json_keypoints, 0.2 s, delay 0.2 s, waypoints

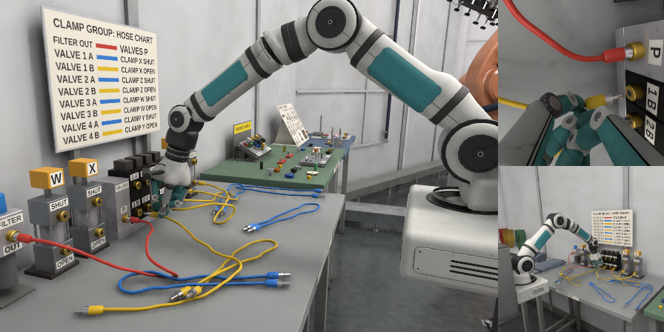R 751 49 61, 27 10 -96, 54 -84 6, 13, tips 0 -8 146, -20 7 93, 15 22 147, -6 7 148, 12 4 124. Base. Camera 159 806 393, 40 -89 -22, -91 -41 1
{"arm": {"points": [719.5, 37.0, 176.5, 742.3, 62.8, 60.4, 760.3, 34.7, 62.5], "thumb": [0.0, -8.3, 146.3], "index": [-19.9, 6.8, 93.1], "middle": [15.3, 22.0, 146.5], "ring": [-5.5, 7.2, 148.0], "little": [12.4, 3.7, 124.3]}, "base": [0.0, 0.0, 0.000]}

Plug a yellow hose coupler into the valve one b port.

{"arm": {"points": [725.4, 38.3, 178.2, 749.5, 58.1, 61.9, 760.5, 41.5, 63.1], "thumb": [0.0, -4.7, 143.9], "index": [-20.0, 6.7, 93.9], "middle": [16.0, 22.1, 147.1], "ring": [-3.4, 3.2, 145.7], "little": [12.7, 3.6, 124.0]}, "base": [0.0, 0.2, 0.000]}
